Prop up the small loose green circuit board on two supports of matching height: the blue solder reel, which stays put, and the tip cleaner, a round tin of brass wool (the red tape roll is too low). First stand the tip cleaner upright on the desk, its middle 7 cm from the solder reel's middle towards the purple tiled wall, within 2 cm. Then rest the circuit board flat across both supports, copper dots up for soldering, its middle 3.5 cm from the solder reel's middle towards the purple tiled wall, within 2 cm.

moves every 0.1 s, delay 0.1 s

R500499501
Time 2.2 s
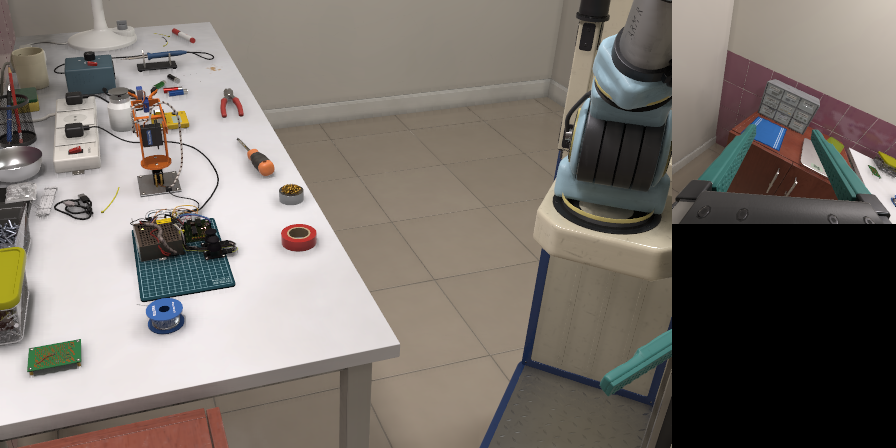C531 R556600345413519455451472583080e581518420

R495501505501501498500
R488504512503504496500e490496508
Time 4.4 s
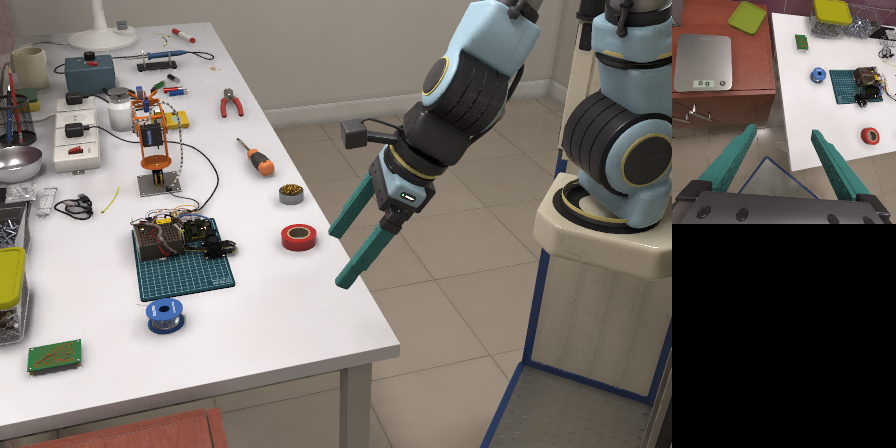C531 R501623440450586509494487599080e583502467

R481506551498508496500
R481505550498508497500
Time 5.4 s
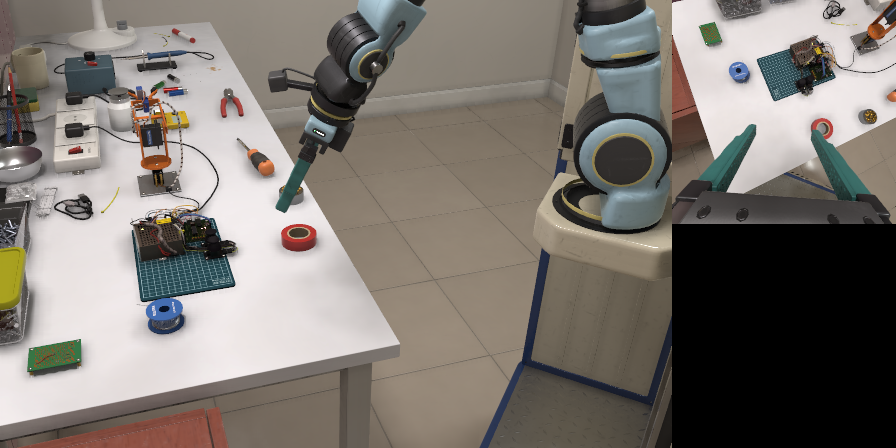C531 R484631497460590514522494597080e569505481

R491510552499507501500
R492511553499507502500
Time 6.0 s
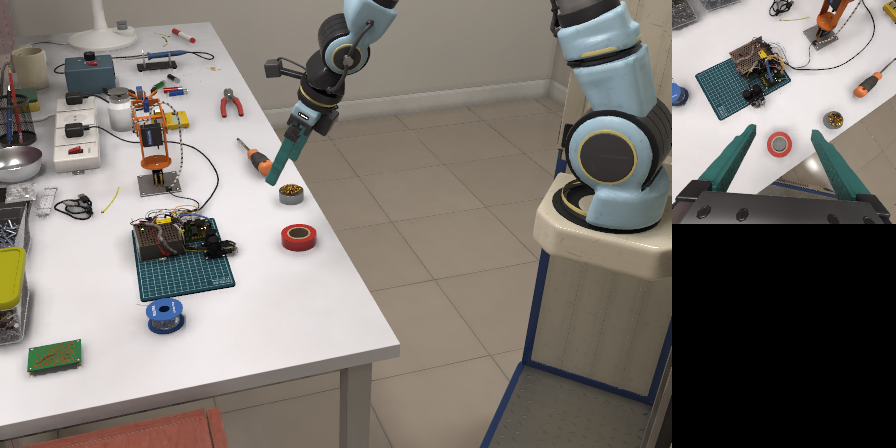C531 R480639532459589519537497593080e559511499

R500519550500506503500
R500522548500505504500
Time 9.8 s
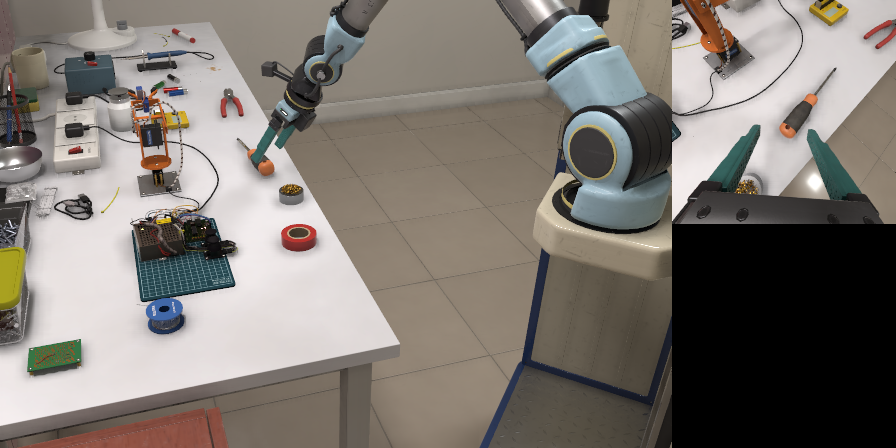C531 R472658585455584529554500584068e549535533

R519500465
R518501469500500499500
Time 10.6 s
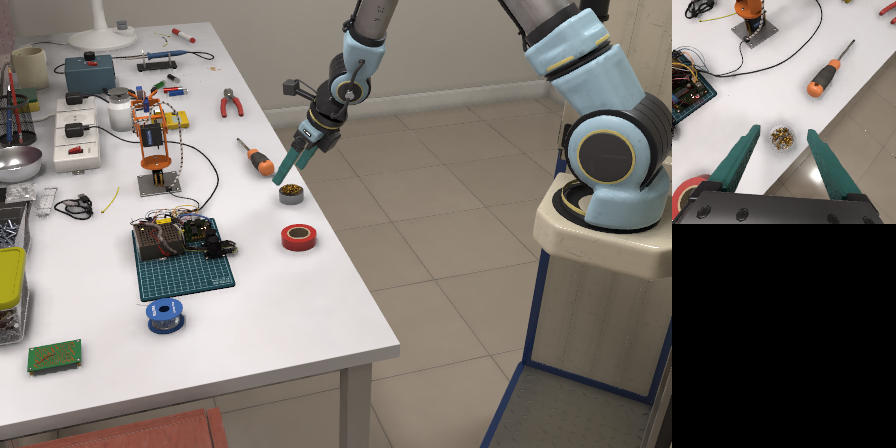C531 R481659567455585529554500584068e542528516

R500500499
hold
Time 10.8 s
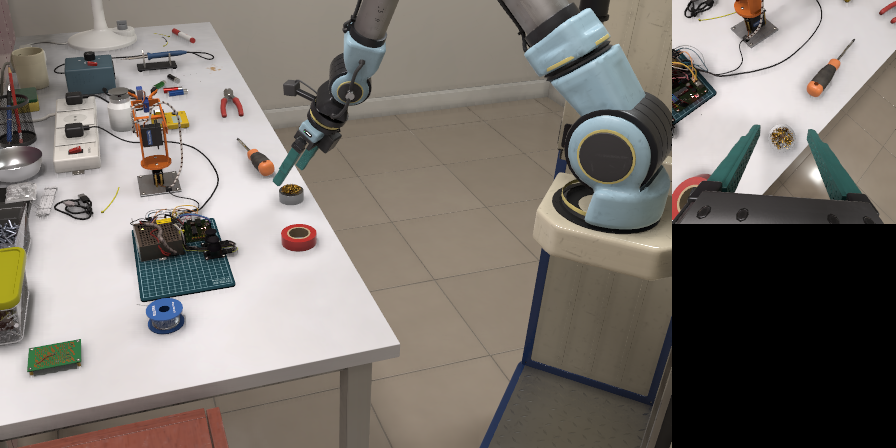C531 R481659567455585529554500584068e542528516

hold
hold
R500507500
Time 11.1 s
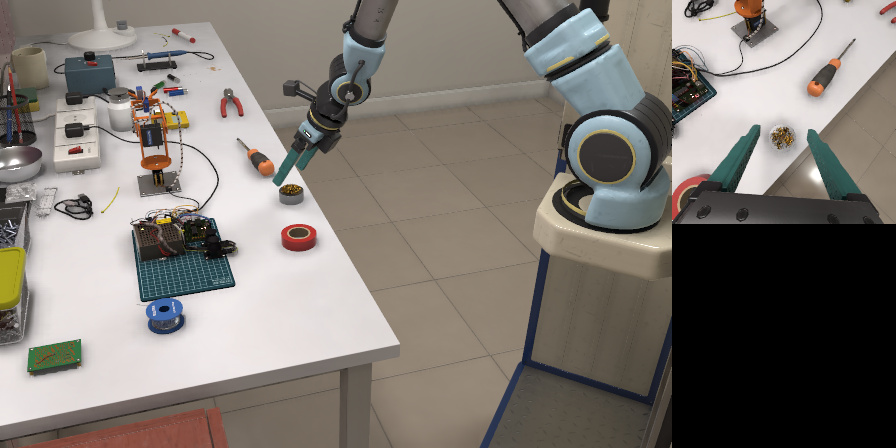C531 R481659567455585529554500584068e541528516

R499515500e490510504
R499518499e488512504
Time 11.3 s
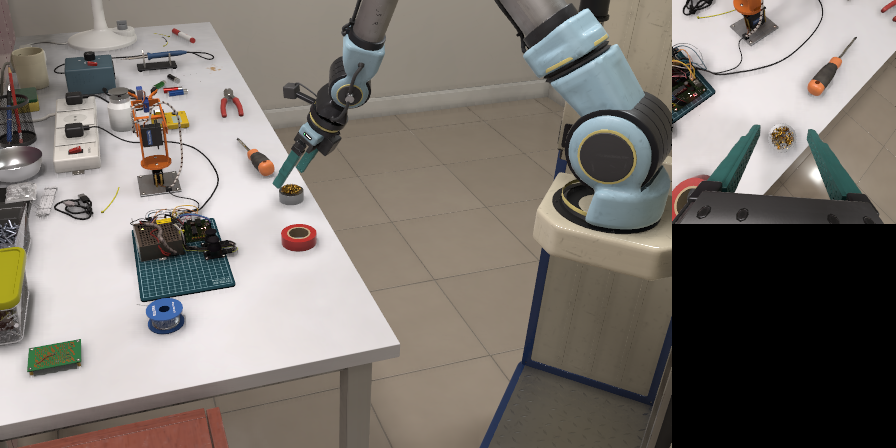C531 R481662567455585528554500584068e540529516

R501516500e488511501
R501513500e490509500
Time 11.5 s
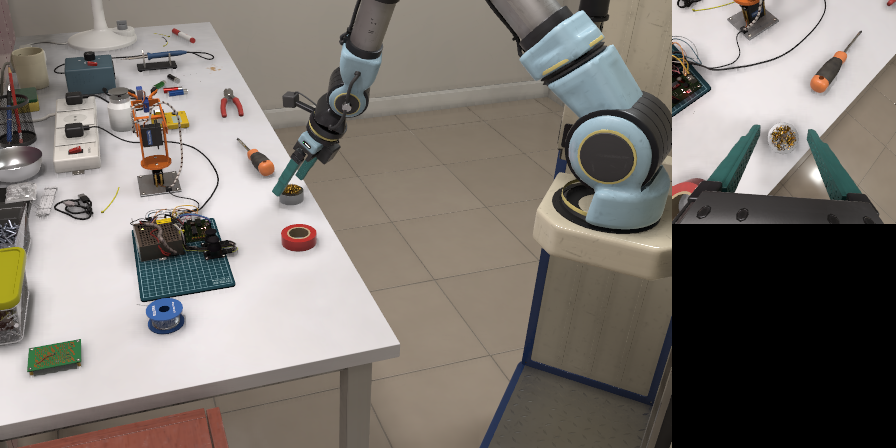C531 R481666566455585528554500584068e538532517

R501508500e494506500
R500504499e496503500
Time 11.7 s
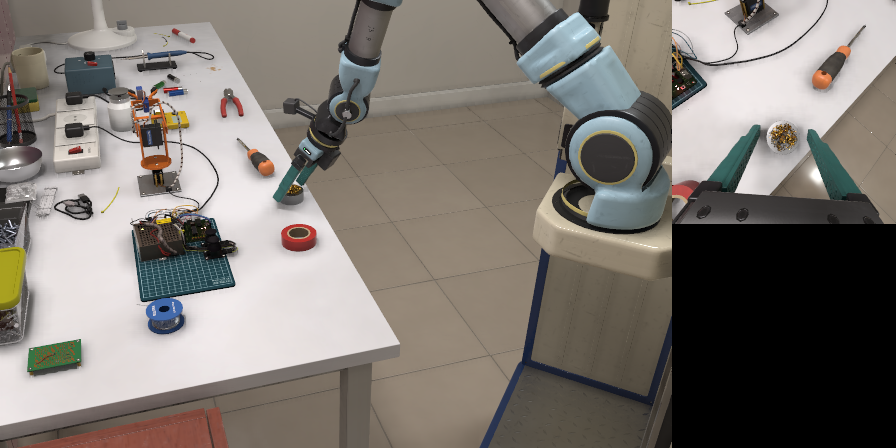C531 R481668567455585529554500584068e536534517

Re499501500
hold
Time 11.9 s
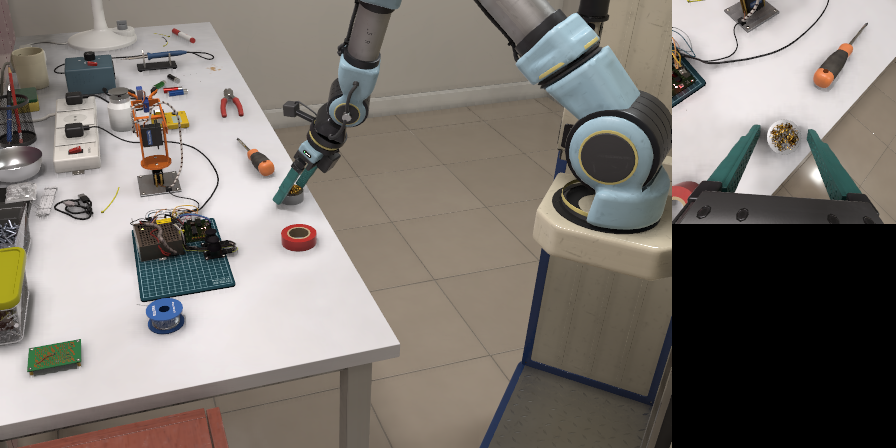C531 R481669567455585529554500584068e535535517

hold
R501499500500500499460
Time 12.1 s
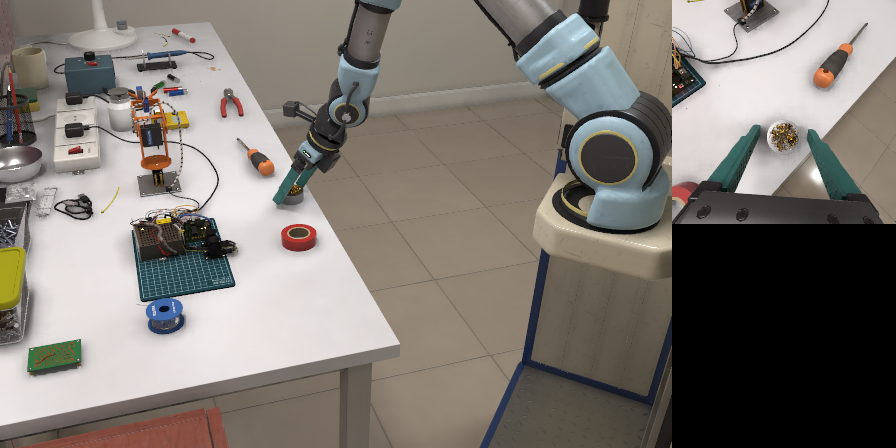C531 R481669567455585529554500584068e535535517

R500499500500500499460
R500499500500500500460
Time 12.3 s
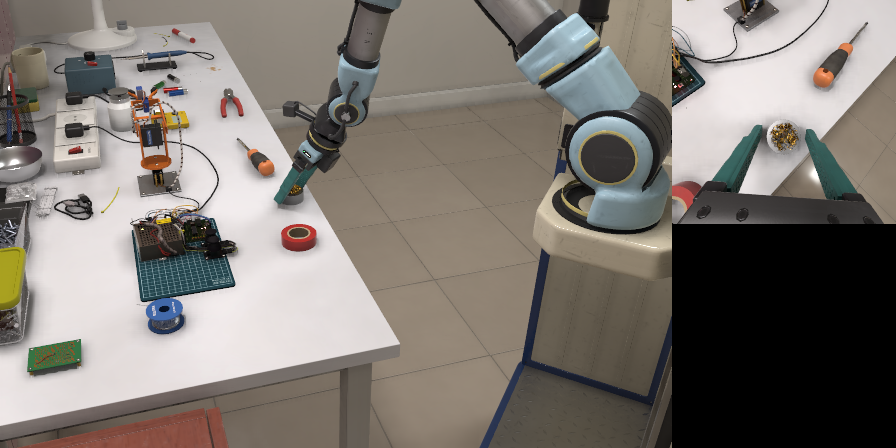C531 R481669567456585529554499584058e535535517

R501499500500500500460
R501499500500500500460
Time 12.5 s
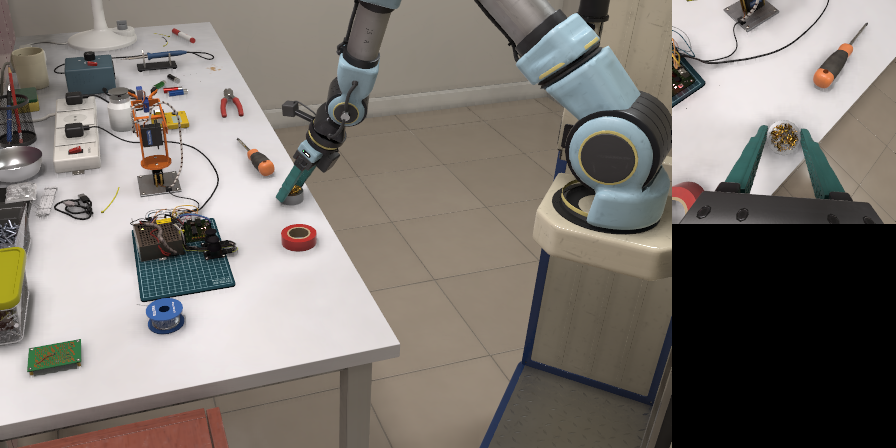C531 R481669567456585529554500584046e535535517

R500499500500500500490
R500499500500500500490
R500499500500500500490
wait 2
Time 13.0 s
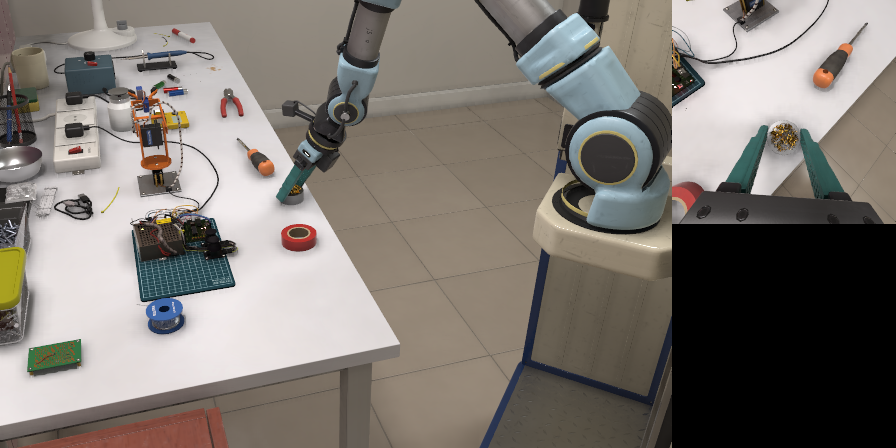C531 R481669567456585529554499584046e535535517

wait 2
R500490499500498501500
R497480496500495501500
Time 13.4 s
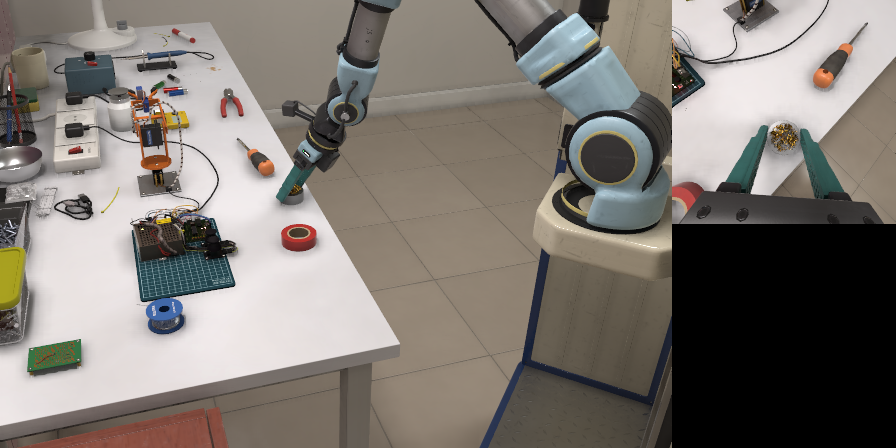C531 R481668567455585528553500585046e536534518

R490473487499492500500
R483470478499489500500
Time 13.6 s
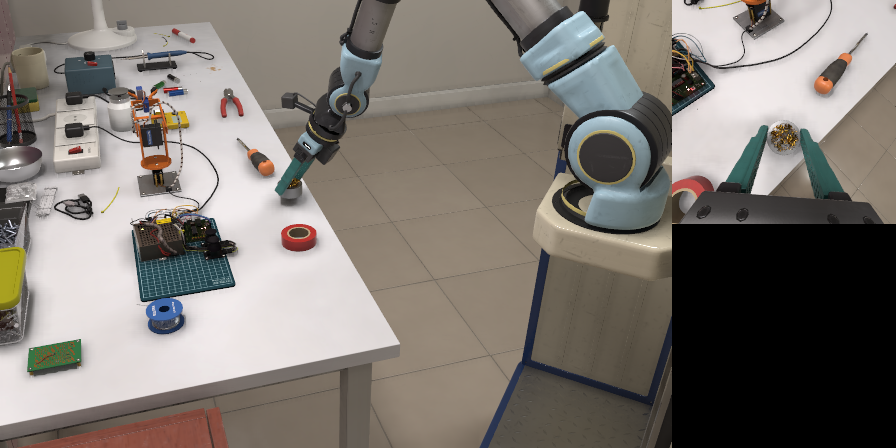C531 R480664565454585526549500587045e539532518

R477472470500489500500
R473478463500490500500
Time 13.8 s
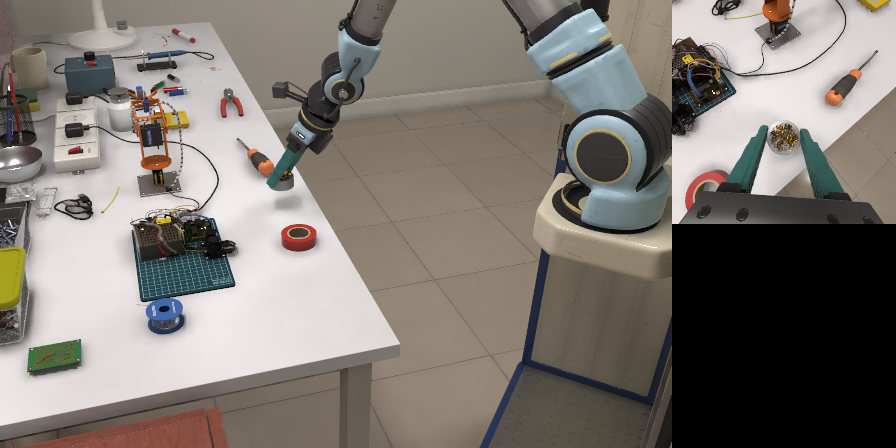C531 R475657560452585522542500591045e544528519

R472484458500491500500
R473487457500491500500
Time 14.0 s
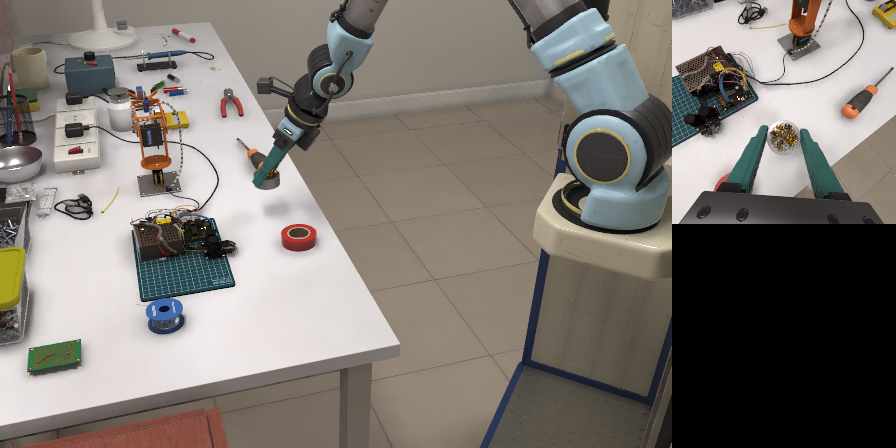C531 R469653551451585519535500594045e546526517

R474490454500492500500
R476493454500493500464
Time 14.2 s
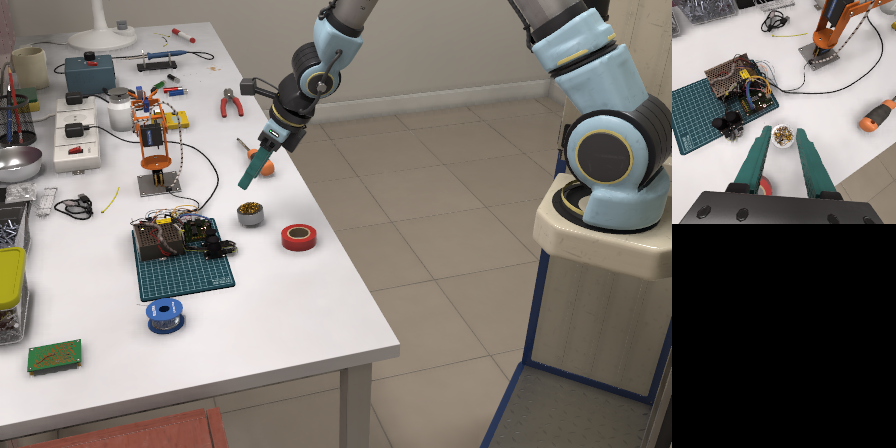C531 R462651542450585515529500596036e545525514

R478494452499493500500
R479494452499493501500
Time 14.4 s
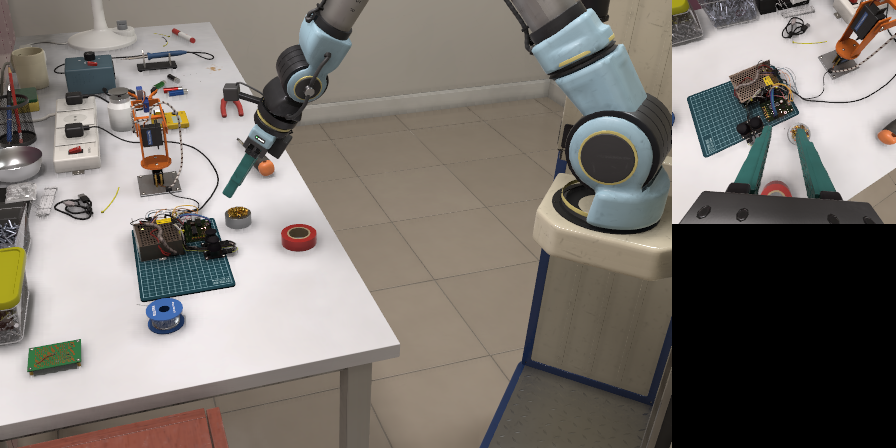C531 R457649532449585513524500597030e542524509

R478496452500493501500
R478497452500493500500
